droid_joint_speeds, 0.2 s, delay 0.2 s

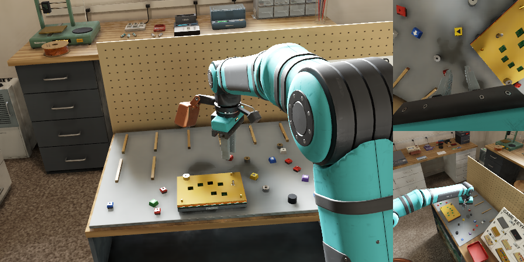R joints 12 20 90 0 69 -49, 825 -165 804, 0 0 -100, -60 80 0, 30. Base. Camera -30 287 1412, 81 -34 -49, -42 -91 -6

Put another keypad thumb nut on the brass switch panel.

[0.04, 0.02, -0.03, 0.01, 0.01, -0.78, 0.73, 0.000, 0.000, 0.00]
